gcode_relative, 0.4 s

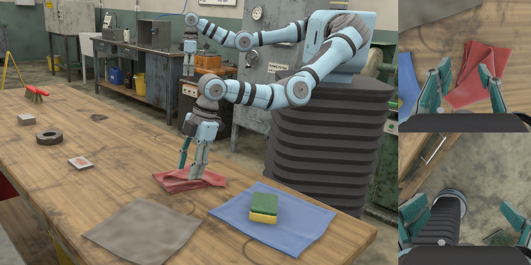R 553 -212 208, 0 0 -100, 0 -100 0, 120. L 503 469 72, 21 5 -98, 68 -72 11, 50. Camera 462 1321 484, 2 -94 -34, -100 -4 5

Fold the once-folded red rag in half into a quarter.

T1 G91 G1 X0.0 Y0.0 Z0.0 A0.0 B0.0 C0.0 S120.0
T2 G91 G1 X26.6 Y10.0 Z-2.1 A2.1 B-1.6 C-7.9 S50.0
